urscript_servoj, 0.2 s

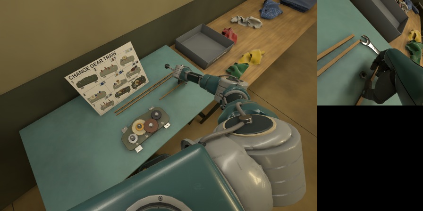R joints 37 44 -61 59 21 -59 95, 563 -440 864, 0 -1 -100, 46 -89 0, 14, tips 17 27 106, 17 67 108, 7 44 74, -10 40 66, -21 39 60. Torso joints 914. Base. Camera 110 -32 1614, 40 -19 -90, -43 -90 0
servoj([0.6452, 0.7696, -1.0607, 1.0307, 0.3643, -1.0358, 1.6652])
rq_move(218)
set_thumb([0.017, 0.027, 0.106])
set_index([0.017, 0.067, 0.108])
set_middle([0.007, 0.044, 0.074])
set_ring([-0.010, 0.040, 0.066])
set_little([-0.021, 0.039, 0.060])
set_torso([0.914])
set_base([0.000, 0.000, 0.0000])

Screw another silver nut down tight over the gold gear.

servoj([0.6546, 0.7336, -1.0634, 0.9755, 0.3541, -1.0154, 1.6597])
rq_move(219)
set_base([0.000, 0.000, -0.0001])
